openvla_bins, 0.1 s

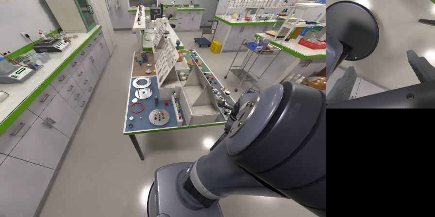R 315 118 552, 0 66 75, 57 -62 54, 86. Base. Head -6 49. Camera 751, 0 -66 -75

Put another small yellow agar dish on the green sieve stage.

128 128 128 128 128 128 200 128 102 128 128 128
